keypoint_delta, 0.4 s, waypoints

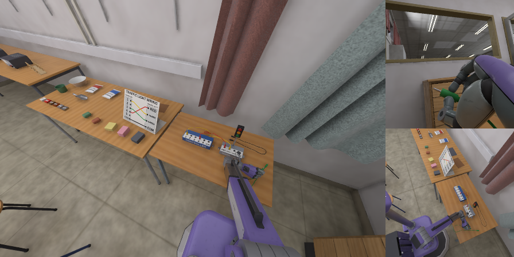R 472 835 354, 95 32 -4, 20 -68 -71, 0, tips 18 35 104, 19 58 104, 7 34 77, -8 30 70, -17 31 62. Base. Head 23 49. Camera 926, 0 75 66, 100 0 0

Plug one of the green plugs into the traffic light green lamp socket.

R502498504491517519494521517t500501499i501497498m500500500r500500499l500500500 B500500500 E500500
